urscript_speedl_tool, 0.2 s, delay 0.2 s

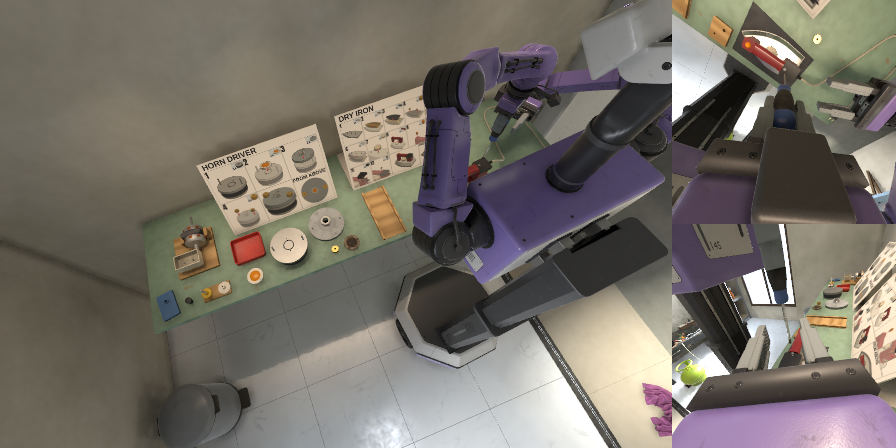R 483 866 745, -67 5 -74, -74 0 68, 43. L 423 786 679, -1 100 0, 67 1 74, 29. Base. Camera 1108, -8 90 43, 100 9 0

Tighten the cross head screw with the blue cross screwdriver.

speedl(in_tool([0.000, 0.000, 0.000, 0.00, 0.00, 0.00]), a=5) # right
rq_move(138) # right
speedl(in_tool([-0.001, -0.004, 0.052, 0.00, 0.00, -0.35]), a=5) # left
rq_move(255) # left
set_base([0.000, 0.000, 0.00])
